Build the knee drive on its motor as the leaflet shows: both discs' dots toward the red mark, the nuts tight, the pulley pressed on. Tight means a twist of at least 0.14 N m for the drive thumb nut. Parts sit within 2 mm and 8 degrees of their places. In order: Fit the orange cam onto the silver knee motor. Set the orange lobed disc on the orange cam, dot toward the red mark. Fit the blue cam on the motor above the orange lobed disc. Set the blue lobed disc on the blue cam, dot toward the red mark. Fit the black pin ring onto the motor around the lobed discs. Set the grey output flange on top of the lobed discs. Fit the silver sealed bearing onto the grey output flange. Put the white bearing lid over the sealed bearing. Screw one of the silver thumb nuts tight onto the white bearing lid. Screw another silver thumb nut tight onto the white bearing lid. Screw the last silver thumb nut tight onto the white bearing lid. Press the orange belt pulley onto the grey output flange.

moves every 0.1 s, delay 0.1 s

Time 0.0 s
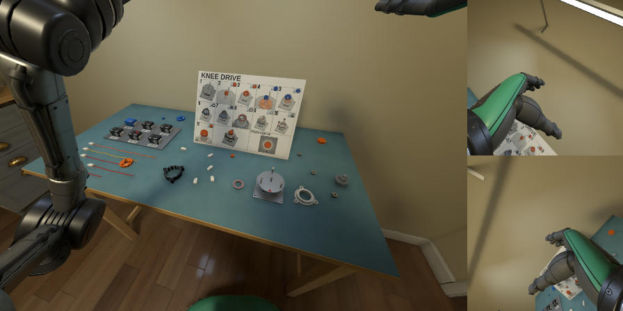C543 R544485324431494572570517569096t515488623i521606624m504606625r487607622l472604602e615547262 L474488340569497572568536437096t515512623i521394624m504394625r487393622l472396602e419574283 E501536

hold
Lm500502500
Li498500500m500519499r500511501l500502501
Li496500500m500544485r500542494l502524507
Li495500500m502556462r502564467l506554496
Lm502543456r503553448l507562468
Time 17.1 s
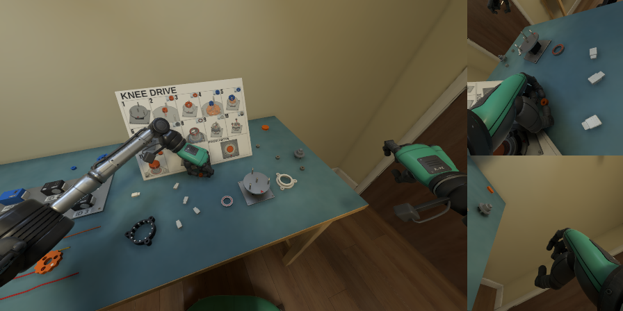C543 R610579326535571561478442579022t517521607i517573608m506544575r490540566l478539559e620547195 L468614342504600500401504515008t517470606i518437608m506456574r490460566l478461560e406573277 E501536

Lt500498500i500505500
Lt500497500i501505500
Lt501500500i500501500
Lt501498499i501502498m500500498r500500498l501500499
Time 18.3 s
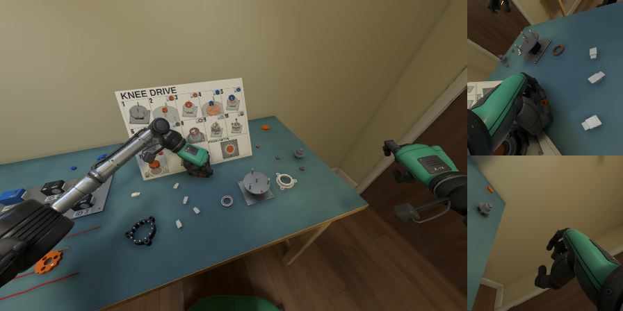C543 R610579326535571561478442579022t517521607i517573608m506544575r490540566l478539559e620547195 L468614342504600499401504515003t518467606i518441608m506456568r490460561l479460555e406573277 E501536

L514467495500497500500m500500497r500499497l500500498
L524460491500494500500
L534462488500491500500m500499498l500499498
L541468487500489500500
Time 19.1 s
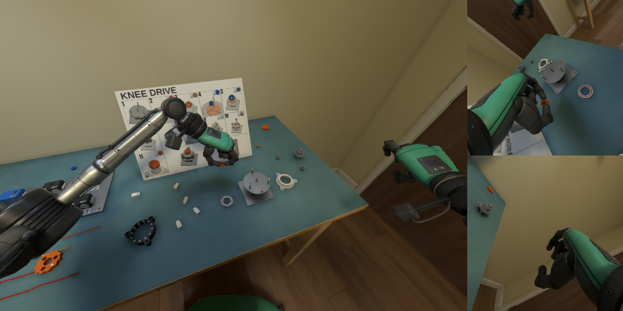C543 R610579326535571561478442579022t517521607i517573608m506544575r490540566l478539559e620547195 L492591335504600501400504492004t518467606i518441608m506455563r490459556l478459551e410570281 E501536

L548498485500486499500
L543504486500488499500
L532507490500492500500
L520508493501496500500
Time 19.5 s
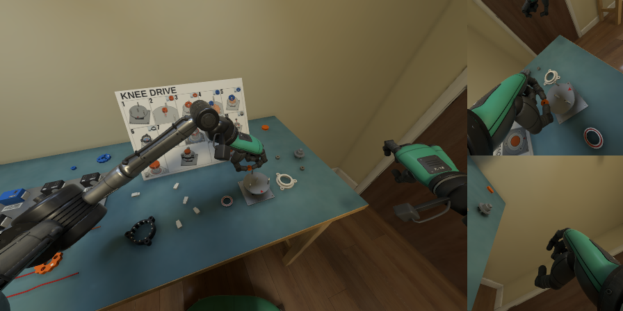C543 R610579326535571561478442579022t517521607i517573608m506544575r490540566l478539559e620547195 L512590328504600501404504472004t518467606i518441608m506455562r490457556l478458551e420572285 E501536

L509505497
hold
hold
hold
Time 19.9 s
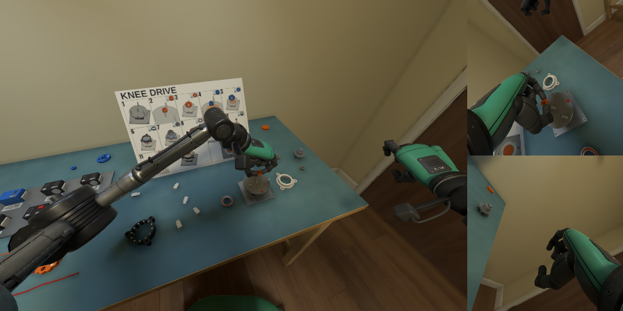C543 R610579326535571561478442579022t517521607i517573608m506544575r490540566l478539559e620547195 L518592327504600502405504469004t518467606i518441608m506455562r490457556l478458551e423573285 E501536

L499501500500499500500
L499503500
L499504500500499500500
L499505500500498500500
L500505500
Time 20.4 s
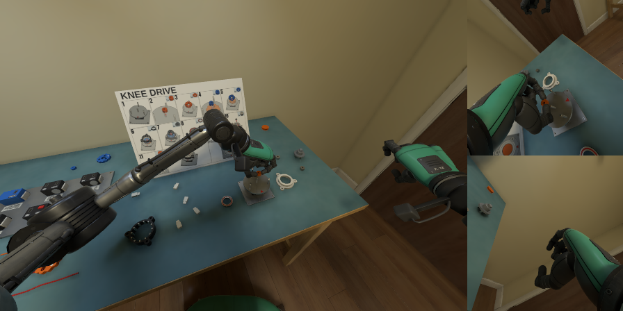C543 R610579326534571561478442579022t517521607i517573608m506544575r490540566l478539559e620547195 L518593327504600502405504468004t518467606i518441608m506455562r490457556l478458551e423574284 E501536

L500504500500499500500
L499504501500499500500
L499505501500498500500
L499505500
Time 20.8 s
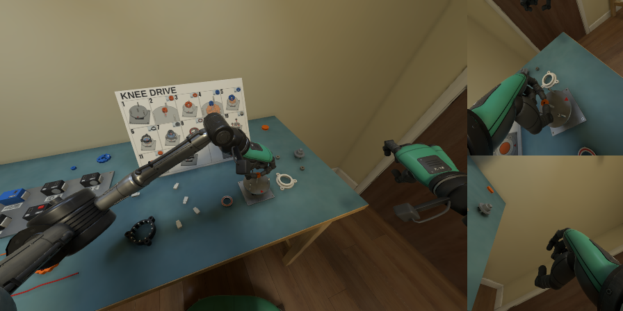C543 R610579326535571561478442579022t517521607i517573608m506544575r490540566l478539559e620547195 L517595327504600502406504466004t518467606i518441608m506455562r490457556l478458551e422575284 E501536

L499504499500499500500
L500504500
L500503501
L500502501
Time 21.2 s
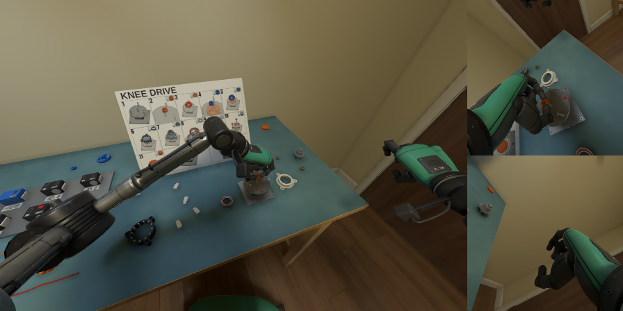C543 R610579326535571561478442579022t517521607i517573608m506544575r490540566l478539559e620547195 L517597327504600502407504464004t518467606i518441608m506455562r490457556l478458551e422576283 E501536

L500501501
L500502500
L500502500
L500503500
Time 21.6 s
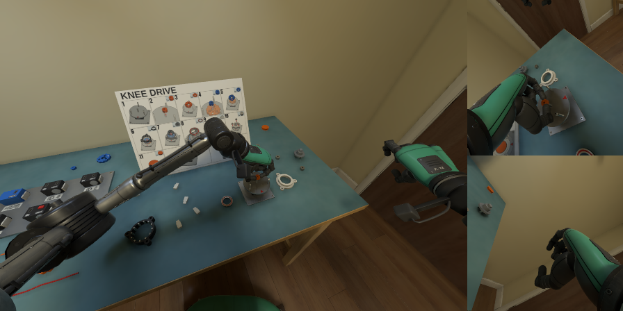C543 R610579326535571561478442579022t517521607i517573608m506544575r490540566l478539559e620547195 L517598327504600502407504464004t518467606i518441608m506455562r490457556l478458551e422576283 E501536

L500503500
L500504500
L500505500
L500506500
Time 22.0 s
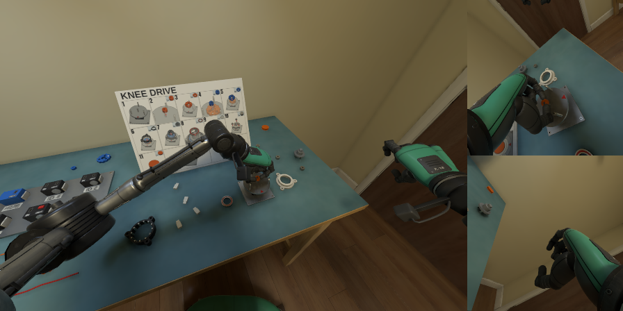C543 R610579326535571561478442579022t517521607i517573608m506544575r490540566l478539559e620547195 L517600327504600502407504464004t518467606i518441608m506455562r490457556l478458551e422577282 E501536

L500506500
L500505500
L500505500t498497498i501506497
L500505501
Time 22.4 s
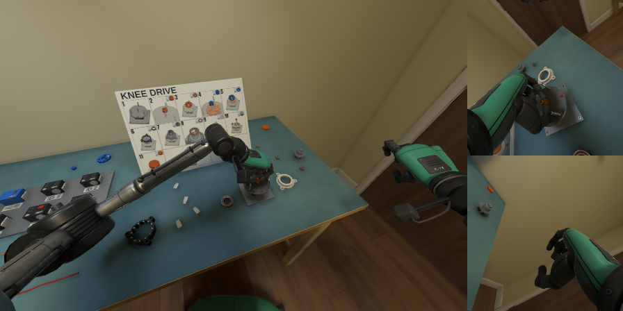C543 R610579326535571561478442579022t517521607i517573608m506544575r490540566l478539559e620547195 L517602327504600502407504464004t518467606i518441608m506455562r490457556l478458551e422577282 E501536

L500504501
L500500500
hold
hold
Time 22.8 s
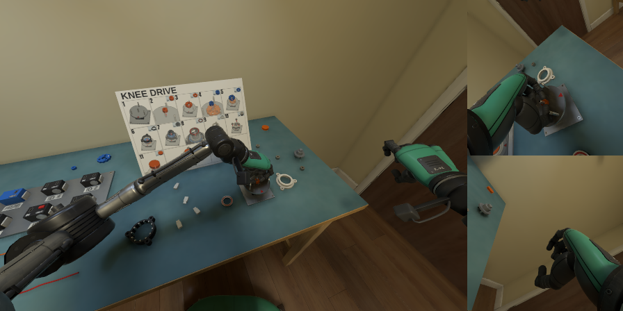C543 R610579326535571561478442579022t517521607i517573608m506544575r490540566l478539559e620547196 L517603327504600502407505464004t517467606i518441608m506455562r490457556l478458551e422578282 E501536

hold
hold
hold
L500500501t500498499i501505498
Lt500499499i500502499
